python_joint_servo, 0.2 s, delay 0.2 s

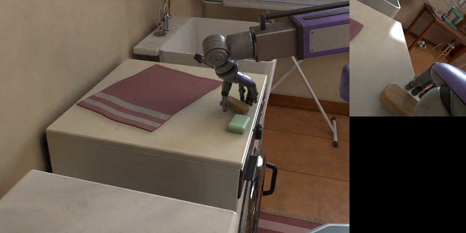R joints -63 80 86 -22 -110 141, 339 391 876, 0 0 -100, 16 -99 0, 66, tips 15 7 122, 21 88 123, 4 88 123, -12 88 119, -28 90 104. Torso joints 667. Camera -562 1082 1448, 77 -41 -48, -47 -88 0
arm.servo_j([-1.094, 1.403, 0.086, -0.391, -1.916, 2.468])
arm.gripper.move(0.066)
arm.move_thumb(0.015, 0.007, 0.122)
arm.move_index(0.021, 0.088, 0.123)
arm.move_middle(0.004, 0.088, 0.123)
arm.move_ring(-0.012, 0.088, 0.119)
arm.move_little(-0.028, 0.090, 0.104)
torso.move(0.667)

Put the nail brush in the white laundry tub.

arm.servo_j([-1.094, 1.401, 0.086, -0.391, -1.913, 2.470])
arm.gripper.move(0.054)
arm.move_thumb(0.015, 0.015, 0.122)
arm.move_index(0.021, 0.082, 0.123)
arm.move_middle(0.004, 0.080, 0.123)
arm.move_ring(-0.012, 0.080, 0.119)
